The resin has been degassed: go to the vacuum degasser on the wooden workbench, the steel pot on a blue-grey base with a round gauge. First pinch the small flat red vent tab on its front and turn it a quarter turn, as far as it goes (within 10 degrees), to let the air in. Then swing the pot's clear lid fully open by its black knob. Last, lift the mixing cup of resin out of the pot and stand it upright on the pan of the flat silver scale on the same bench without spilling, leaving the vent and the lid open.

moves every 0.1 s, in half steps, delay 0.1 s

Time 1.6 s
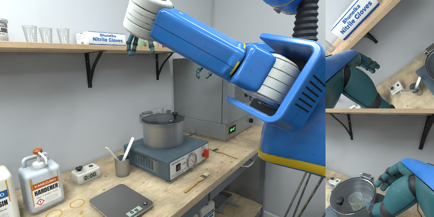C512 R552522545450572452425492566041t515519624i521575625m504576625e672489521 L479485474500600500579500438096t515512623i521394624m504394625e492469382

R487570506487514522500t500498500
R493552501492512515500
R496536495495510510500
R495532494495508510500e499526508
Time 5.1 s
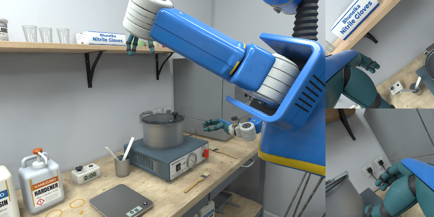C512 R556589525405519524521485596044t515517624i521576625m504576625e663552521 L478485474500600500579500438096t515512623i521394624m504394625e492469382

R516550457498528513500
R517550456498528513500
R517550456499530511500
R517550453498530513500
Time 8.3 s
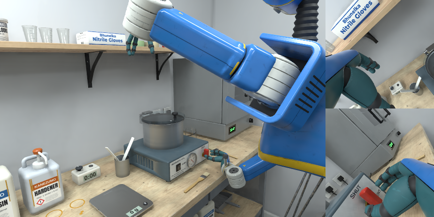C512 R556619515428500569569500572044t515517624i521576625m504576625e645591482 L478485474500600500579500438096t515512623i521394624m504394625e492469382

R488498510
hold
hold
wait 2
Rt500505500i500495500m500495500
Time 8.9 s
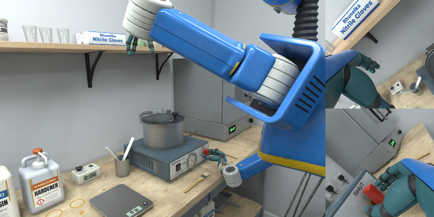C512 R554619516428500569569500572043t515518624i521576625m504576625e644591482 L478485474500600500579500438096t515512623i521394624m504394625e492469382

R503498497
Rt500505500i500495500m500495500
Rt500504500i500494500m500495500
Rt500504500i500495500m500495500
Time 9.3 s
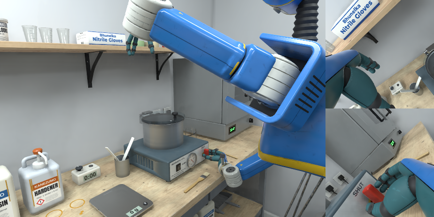C512 R555619516428500569569500572032t515523624i521570626m504570625e644591482 L478485474500600500579500438096t515512623i521394624m504394625e492469382

Rt500504500i500494500m500495500
Rt500504500i500494500m500495500
Rt500504500i500494500m500495500
Rt500504500i500494500m500495500
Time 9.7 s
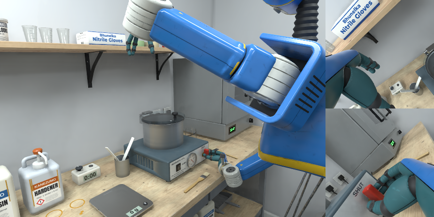C512 R555619516428500569569500572021t515527624i521563626m504564625e644591482 L478485474500600500579500438096t515512623i521394624m504394625e492469382

Rt500504500i500494500m500495500
Rt500504500i500494500m500495500
Rt500505500i500499499m500495500
R500498497501500502500t500501500i500498499m500499500
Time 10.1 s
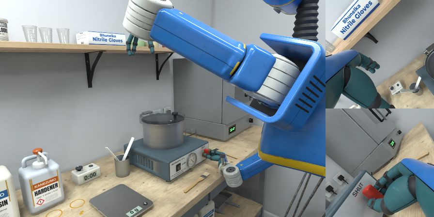C512 R555619516428500569569500572013t515531625i521559626m504559626e644591482 L479485474500600500579500438096t515512623i521394624m504394625e492469382

Rt501514495i499488495m500495497
Rt503528488i498478491m500491495
Rt504537481i498472487m501486493
hold
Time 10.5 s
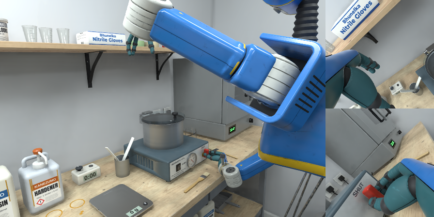C512 R555619516428499569569500572010t514533624i517558625m504559625e644591482 L478485474500600500579500438096t515512623i521394624m504394625e492469382

hold
Ri500473486
Rt504535482
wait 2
R500496497492500507500
R500496497483500514500
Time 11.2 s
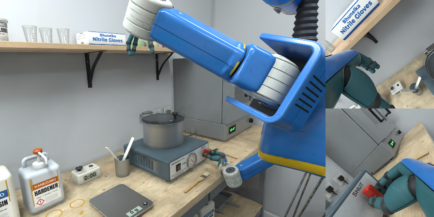C512 R555619516428499569569501572009t516534624i520558626m505558625e644591482 L478485474500600500579500438096t515512623i521394624m504394625e492469382

R500496497479500521500
R500498497479500521500
R500498497479498521500
R500498497477498522500
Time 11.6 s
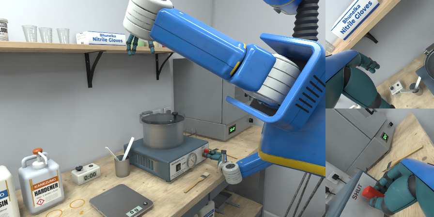C512 R555619516428499570568522570010t513533624i520557625m505560626e646591481 L479485474500600500579500438096t515512623i521394624m504394625e492469382

R500498497477500522500i499474487m499485492
R499498496477500522500
R499498496479500521500
R498498494479498521500
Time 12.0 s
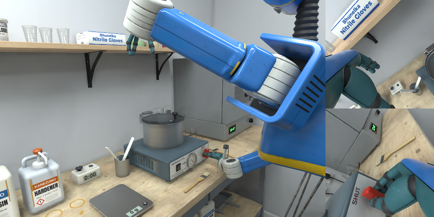C512 R555619516428499570564540566010t513534623i520557625m504560625e649591480 L479485474500600500579500438096t515512623i521394624m504394625e492469382

R498498494477498522500
R496498493477498522500t509535482
R496498493477498522500
R495496491479498521500
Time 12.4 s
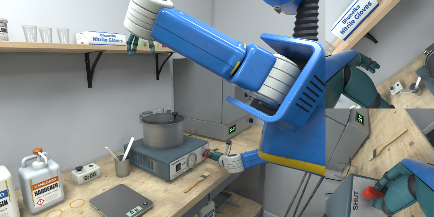C512 R555619517428500570556560557010t513534623i520557625m503560625e652590479 L479485475500600500579500438096t515512623i521394624m504394625e492469382

R495496491477498522500
R494496490477500522500
R494494490477498522500
R494494490480498523500
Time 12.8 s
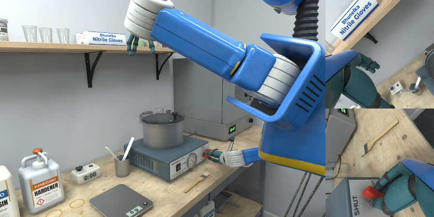C512 R556619517429500570548574548010t513534623i520557625m503560625e655590479 L479485475500600500579500438096t515512623i521394624m504394625e492469382

R494494490478498524500
R492494488480498523500
R492492488483498517500
R491492487488498513500
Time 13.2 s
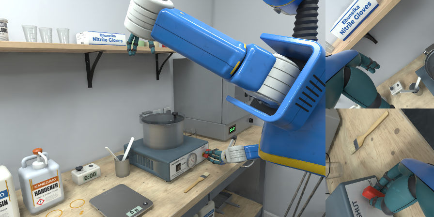C512 R556620517429500570536585537010t513534623i521557626m503561625e659589479 L479485475500600500579500438096t515512623i521394624m504394625e492469382

R491490487491498511500
R491490487492498509500
R491490487494498508500t509534483m501483492
R491490487494498511500
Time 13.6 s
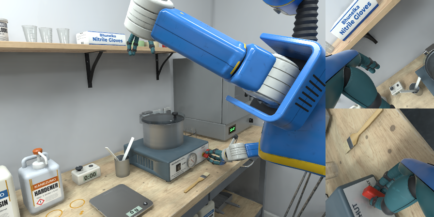C512 R556620517429501570531590531010t513534623i521558626m503561626e660588479 L479485475500600500579500438096t515512623i521394624m504394625e492469382

R491490487494498511500
R491490487492496509500
R491488487492496509500
R491488487494498511500
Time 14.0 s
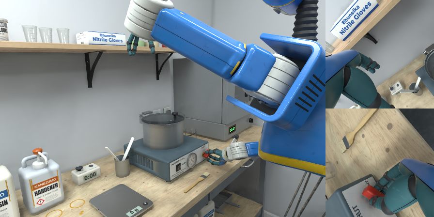C512 R556620517429501570527593526010t514534623i521558626m502561625e661587479 L479485475500600500579500438096t515512623i521394624m504394625e492469381

R491488487494498511500
R491488487494498511500
R491488487488498516500
R490486485481498521500
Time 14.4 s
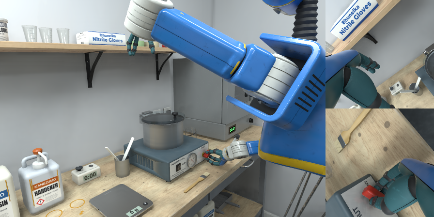C512 R556620517429500570522595522010t514534623i521558626m502561625e663587479 L479485475500600500579500438096t515512623i521394624m504394625e492469381

R490486485478498524500
R490486485478496524500
R490484485480496526500t505534482m503485493
R488484486481498524500
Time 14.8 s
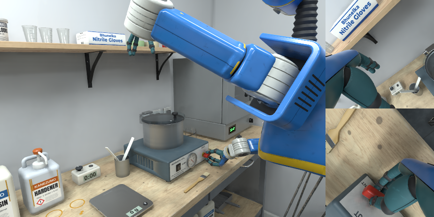C512 R556621517429501570509599508010t515535623i521558626m502561626e666585479 L479485476500600500579500438096t515512623i521394624m504394625e492469381

R488482486489498518500
R490482485495498510500
hold
hold
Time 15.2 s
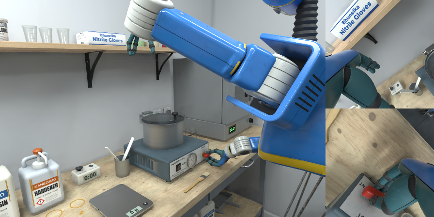C512 R556621517429502570502600499010t514535623i521558626m506562626e668584479 L479485475500600500579500438096t515512623i521394624m504394625e492469381

hold
R491486487498498507500
R492488488495498512500
R494488490493498514500
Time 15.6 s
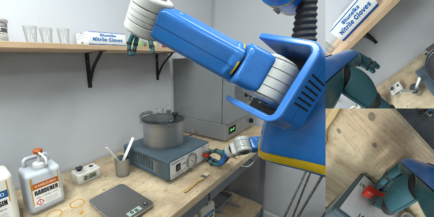C512 R556621517429501570500600498010t513535623i521558626m506562626e668584479 L479485475500600500579500438096t515512623i521394624m504394625e492469381

R495490491492498512500
R495492491491498514500
R496494493491498514500
R498494494492498512500
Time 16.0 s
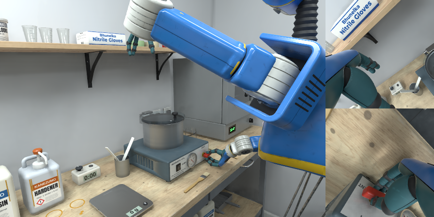C512 R556621517429501570493599492010t513535623i521558626m506562626e670583480 L479485475500600500579500438096t515512623i521394624m504394625e492469381

R498496494492498512500
R499496496492500512500
R500498497491500511500
R502498499491500511500
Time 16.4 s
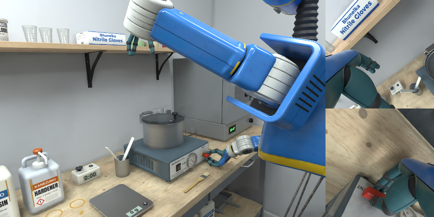C512 R556621517429500570486598486010t512534623i521557626m506562626e672582480 L479485475500600500579500438096t515512623i521394624m504394625e492469382

R502500499491498511500t509536482i498475487
R502500499494500508500
hold
hold
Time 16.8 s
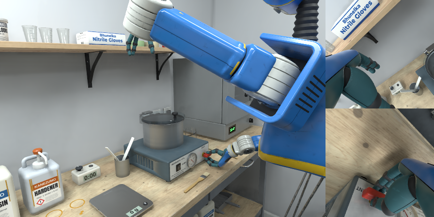C512 R556622517428500570481596480010t512533623i522556625m506561625e673581480 L478485474500600500579500438096t515512623i521394624m504394625e492469382

Rt507528489i497482492m499489496
R503496500t502510497i499494498m499496499
Rt500499500i501501500m500501500
Rt502497500i504503500m501504500
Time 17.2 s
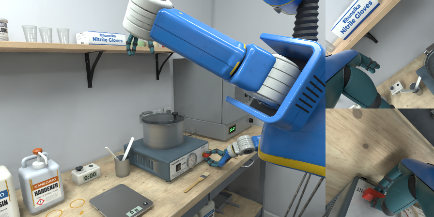C512 R556622518428500570481596480012t510532624i519557625m505561626e673581480 L478485474500600500579500438096t515512623i521394624m504394625e492469382

Rt501495500i502504500m501505500
Rt503493500i501511499m500508499
Rt503495501i500510500m499506500
Rt503498501i500507500m499502500
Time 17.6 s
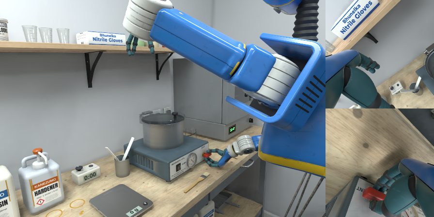C512 R556622518428500570481596480025t513526624i522564625m506568625e673581480 L478485474500600500579500438096t515512623i521394624m504394625e492469382

Ri499502500m499499500
R502498499502500499500
R500498497503500497500
R500496497506500495500i500499500e495506494
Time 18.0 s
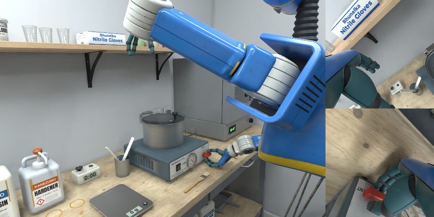C512 R556622518428500570481596481028t515526625i521568625m505568625e673581480 L478485474500600500579500438096t515512623i521394624m504394625e492469382

R500496497508500493500
R502496499509500492500
R502498496509500492500
R512496487508500493500
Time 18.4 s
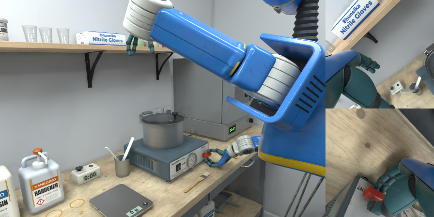C512 R556622518428500570486598486027t515526625i521567625m505568625e672582479 L478485474500600500579500438096t515512623i521394624m504394625e492469382

R523496478
R530494471
R528496471
R519496479
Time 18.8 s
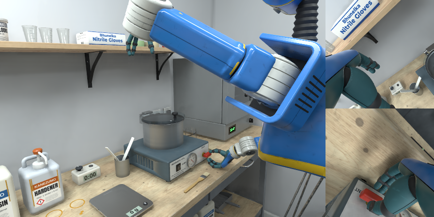C512 R560621514428500570488599488027t515526625i521567625m505568625e677581476 L478485474500600500579500438096t515512623i521394624m504394625e492469382

hold
R502496499
hold
hold
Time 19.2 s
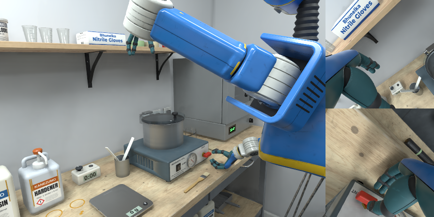C512 R562621512428500570488599488027t515526625i521567625m505568625e677580475 L478485474500600500579500438096t515512623i521394624m504394625e492469382

hold
hold
R500496497
hold
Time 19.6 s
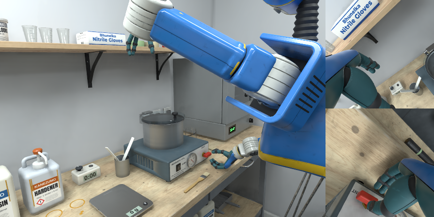C512 R562621512428500570488599488027t515526625i521567625m505568625e677580475 L478485474500600500579500438096t515512623i521394624m504394625e492469382

hold
R506482495486496496500t500488500i500512500m500512500
R512466490475494493500t500485500i500515500m500515500
R516456488470492489500i500513500
R515458490468492488500e508458567
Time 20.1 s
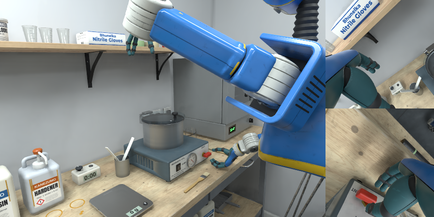C512 R563618510427509567492597477050t515515625i521579625m505580625e680575484 L478485474500600500579500438096t515512623i521394624m504394625e492469382

R512456492468492488500e504458568
R511456491468494488500
R509454492468492488500
R508454493470492489500
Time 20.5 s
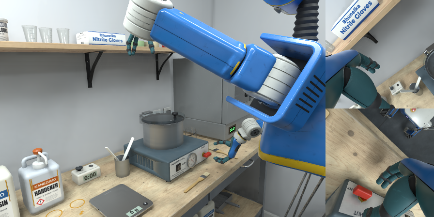C512 R565610508425530559501590456057t515511625i521582625m505583625e680567497 L478485474500600500579500438096t515512623i521394624m504394625e492469382

R506454498468492491500
R503454497468490493500
R500454500469490495500
R497452503468488496500e493448543
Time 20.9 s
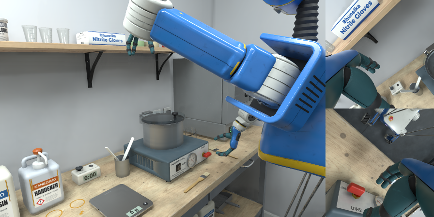C512 R566602507424546546510578438057t515511625i521582625m505583625e679555509 L478485474500600500579500438096t515512623i521394624m504394625e492469382

R492452507467488499500
R488450508469488503500
R487452509470488508500
R482450510469486511500
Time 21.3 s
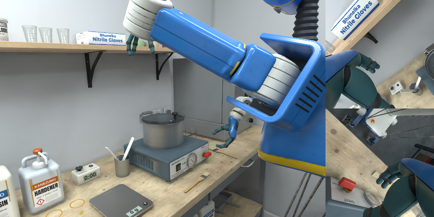C512 R564592509420554527515561422057t515511625i521582625m505583625e678547515 L478485474500600500579500438096t515512623i521394624m504394625e492469382

R479450513471486512500
R476450513472486514500
R475452514473486515500
R472454514473486518500
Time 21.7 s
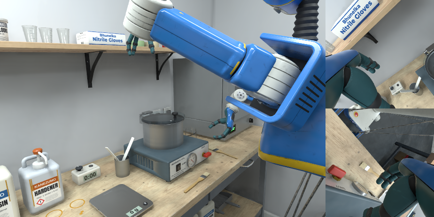C512 R560584511415552511518548414057t515511625i521582625m505583625e675547517 L479485474500600500579500438096t515512623i521394624m504394625e492469382

R469454516473488518500
R469454516473488518500
R469454519475488519500
R467454520476488521500
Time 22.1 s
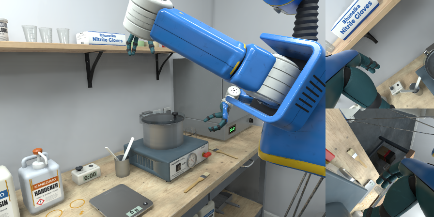C512 R554575514409541494521534408057t515511625i521582625m505583625e668554517 L479485474500600500579500438096t515512623i521394624m504394625e492469382

R465456520476488521500
R462454520475488519500
R460454518475488519500
R460454518475488519500
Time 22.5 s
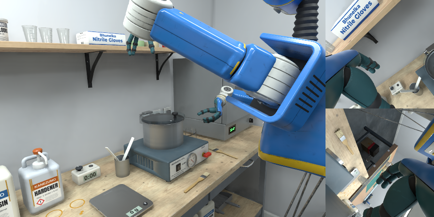C512 R546566518406526480525520405057t515511625i521582625m505583625e656559519 L479485474500600500579500438096t515512623i521394624m504394625e492469382

R459454520476488518500e422530504
R459454523476488518500e408538495
R456450522473488518500e398534493
R459454520475488517500
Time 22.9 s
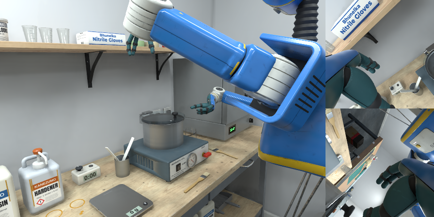C512 R538556522405509469532507406057t515511625i521582625m505583625e639566519 L479485474500600500579500438096t515512623i521394624m504394625e492469382

R472468511485492510500
hold
hold
hold
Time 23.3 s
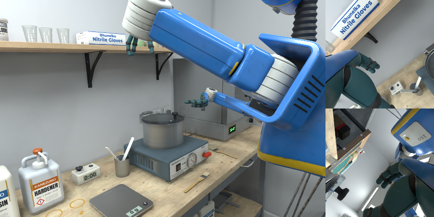C512 R533551525407500463537500407057t515511625i521582625m505583625e632566519 L478485474500600500579500438096t515512623i521394624m504394625e492469382

hold
hold
hold
R499500498
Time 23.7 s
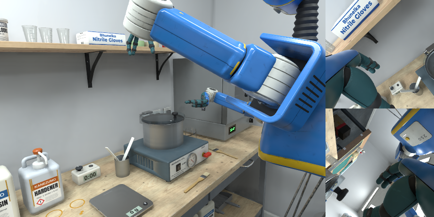C512 R534551524407500464536500407057t515511625i521582625m505583625e633566519 L479485474500600500579500438096t515512623i521394624m504394625e492469382

hold
hold
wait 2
B500500501
R503496497 B500499502
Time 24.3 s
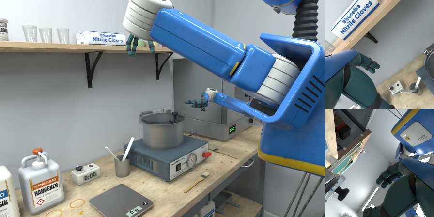C512 R534551525407500464536500407057t515511625i521582625m505583625e632566519 L479485474500600500579500438096t515512623i521394624m504394625e492469382

R504496499500502500500 B500499503
R506496500 B500498504
R507498499500502500500 B500498505
R510496499500502500500 B499498505
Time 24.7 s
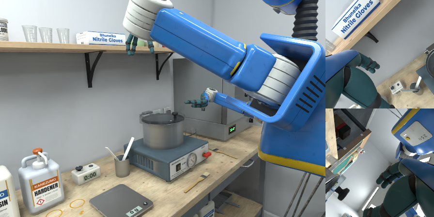C512 R533551525407501464536500407057t515511625i521582625m505583625e633566520 L478485473500600500579500439096t515512623i521394624m504394625e493469381

R510498502500504500500 B499498506
R511496501 B499497508
R511496501500504500500 B500496509
R513496502500504500500 B500496509
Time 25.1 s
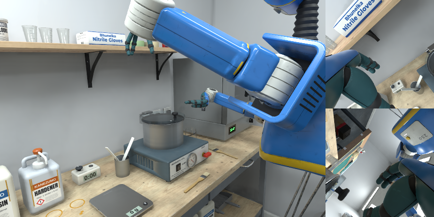C512 R534551524407501464536500407057t515511625i521582625m505583625e633567520 L478485471500600500581500441096t515512623i521394624m504394625e494469379

R513498502500504500500 B500496510
R514498504500504500500 B499496511
R515498503500504500500 B499495512
R518496503501506502500 B499495513
